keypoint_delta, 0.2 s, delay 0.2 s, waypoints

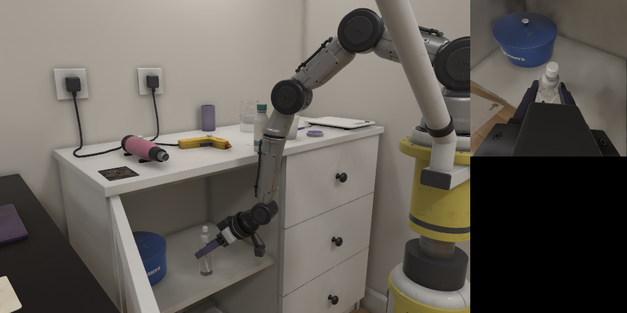R -93 499 892, -68 64 35, 46 0 89, 41. Camera 583, 0 24 97, 100 1 0

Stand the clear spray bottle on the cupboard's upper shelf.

R488511506517500535481500466
